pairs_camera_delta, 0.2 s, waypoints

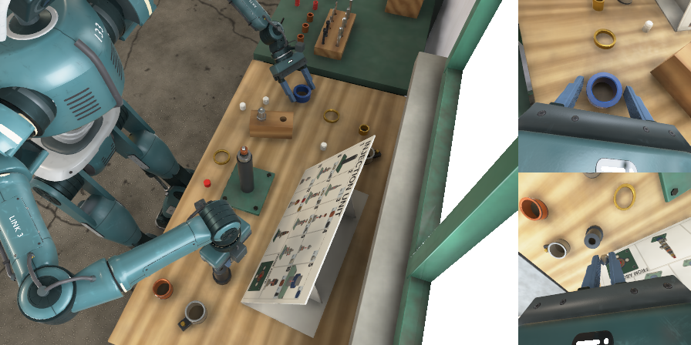R -66 195 937, 3 51 86, 63 -67 38, 16. L 140 -262 1330, 48 83 27, -78 55 -30, 73. Base. Camera 1032, -2 -51 -86

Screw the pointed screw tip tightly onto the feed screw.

R: position x=+4 y=-53 z=-1 rotation rx=-0.2 ry=-3.6 rz=-6.0 grip=-16 | L: position x=+0 y=+0 z=+0 | base forward=+0 left=+0 turn_left=+0.0
